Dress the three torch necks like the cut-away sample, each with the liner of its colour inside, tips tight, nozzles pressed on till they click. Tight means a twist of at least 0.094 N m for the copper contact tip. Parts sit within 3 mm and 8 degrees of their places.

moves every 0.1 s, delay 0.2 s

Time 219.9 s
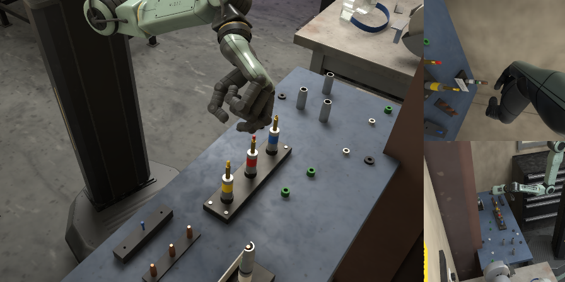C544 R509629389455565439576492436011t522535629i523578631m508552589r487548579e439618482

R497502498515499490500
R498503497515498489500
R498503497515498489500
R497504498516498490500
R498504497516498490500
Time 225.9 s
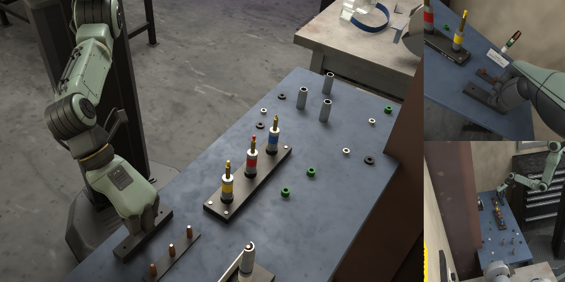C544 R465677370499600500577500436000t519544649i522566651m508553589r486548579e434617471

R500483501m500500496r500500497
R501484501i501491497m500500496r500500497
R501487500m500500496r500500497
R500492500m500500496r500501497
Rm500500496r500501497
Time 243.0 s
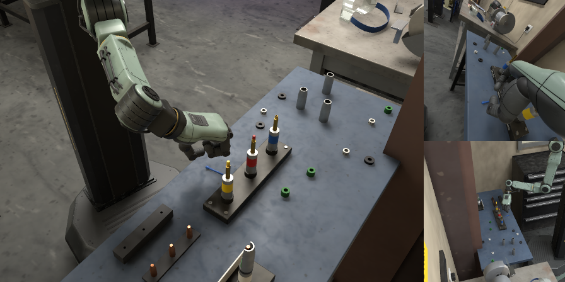C544 R499676417511599509594487532006t522538628i524575630m508552589r486549579e437617476

R498503500503518498500
R498503500503518498500
R499502500502518498500
R499502501502518498500
R499503501503518498500
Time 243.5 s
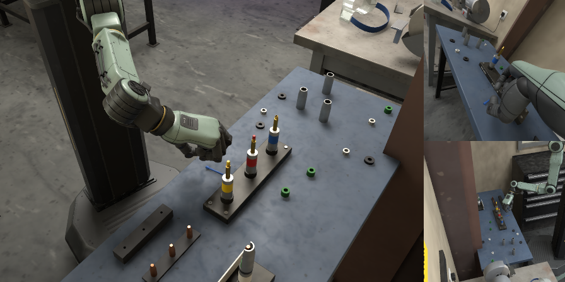C544 R499678417517598511598483497006t522538628i524575630m508552589r486549579e433618487

R499503501503518498500
R498503500502518498500
R498503501502518498500
R499503501503517498500
R500502501502511498500
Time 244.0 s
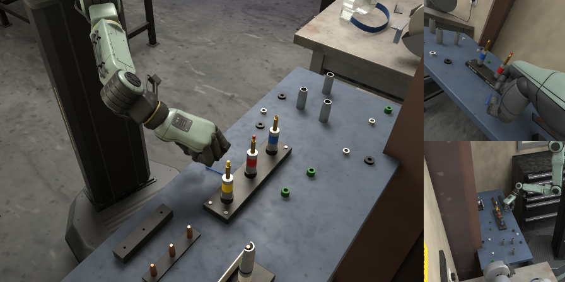C544 R498679418524597509591480463006t522538628i524575630m508552589r486549579e429617498

hold
hold
hold
R500500500
hold
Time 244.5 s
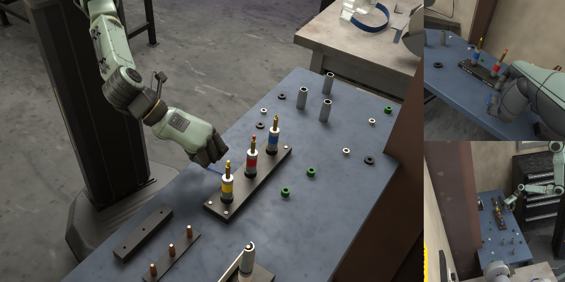C544 R498680418528596508585480451006t522538628i524575630m508552589r486549579e427616503

R500500499
R502500497 B498500500
R503500496 B495500500
R504500494 B492500500
R505499493 B490500500
R507499491 B488500500
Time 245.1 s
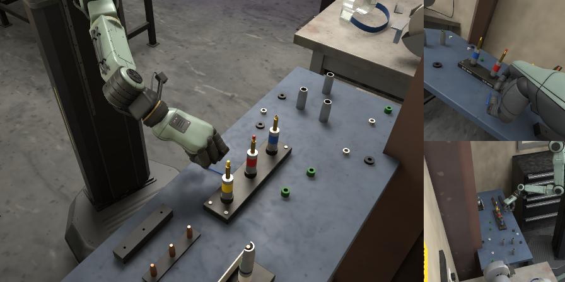C544 R499680417527596508585480451006t522538628i524575630m508552589r486549579e427616503

R508500490 B487500500
R508500489 B486500500
R509499488 B485500501
R509500488 B485500501
R509499488 B486500500
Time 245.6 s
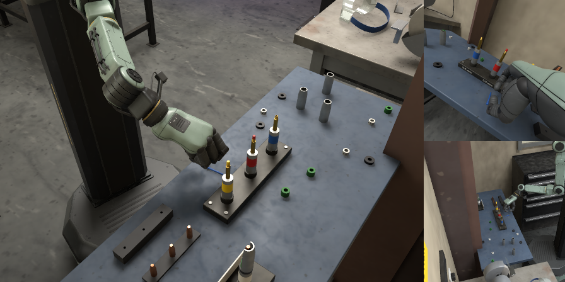C544 R498680417527596508585480451006t522538628i524575630m508552589r486549579e425617502

R508499489 B486500500
R507500490 B487500500
R506500491 B489500500
R506500493 B491500500
R505500495 B493500500
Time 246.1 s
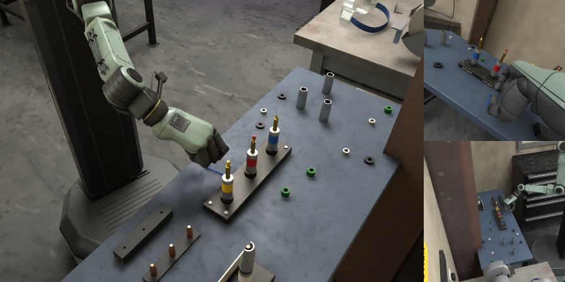C544 R499680418528596508585480451006t522538628i524575630m508552589r486549579e422618502

R502500496 B496500500
hold
hold
hold
R500501500501505499500
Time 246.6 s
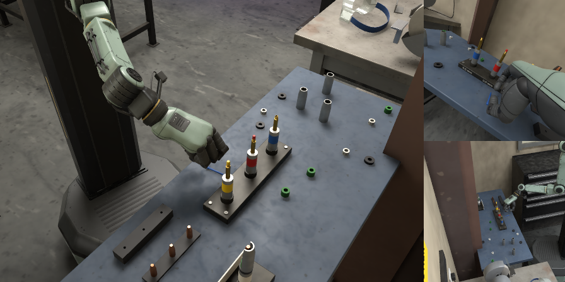C544 R498680418528596508585480451006t522538628i524575630m508552589r486549579e422618501

R500502501502511499500
R499503502503515499500
R499503501503517498500
R499503501503518498500
R499503501503518498500
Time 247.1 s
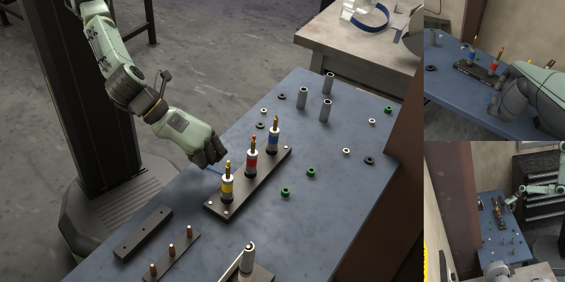C544 R498680418530595507577480439006t522538628i524575630m508552589r486549579e420618505

R500502501502518498500
R500503501502517498500
R500503501503516499500
R500503501503516499500
R500502501502515498500
